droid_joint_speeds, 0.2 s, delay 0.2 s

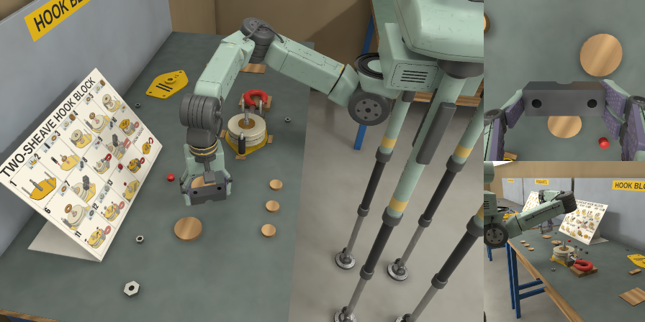R joints 14 109 -87 100 -71 89 -26, 619 314 919, 0 1 -100, 92 39 1, 88. Torso joints 617. Base. Camera 421 901 1603, 13 -72 -68, -98 -18 0

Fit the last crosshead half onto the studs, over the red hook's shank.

[0.69, -0.05, 0.33, 0.46, 0.07, 0.13, 0.06, 0.40, 0.002, 0.000, 0.000, 0.00]
